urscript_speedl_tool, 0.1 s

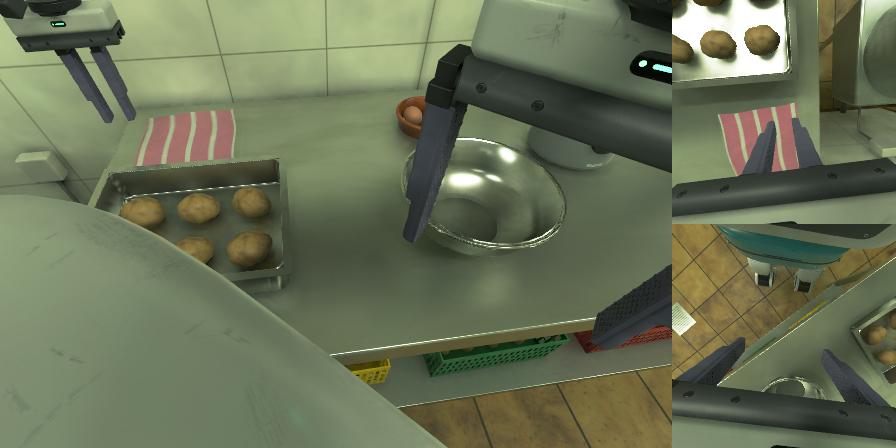R 121 200 125, 0 100 0, -80 0 60, 128. L -393 324 530, 0 100 -1, -98 0 -20, 27. Camera 454, 0 77 64, 100 0 0

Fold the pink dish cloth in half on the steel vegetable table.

speedl(in_tool([0.000, 0.000, 0.000, 0.00, 0.00, 0.00]), a=5) # right
rq_move(0) # right
speedl(in_tool([-0.067, 0.056, 0.189, 0.00, 0.00, 0.00]), a=5) # left
rq_move(201) # left
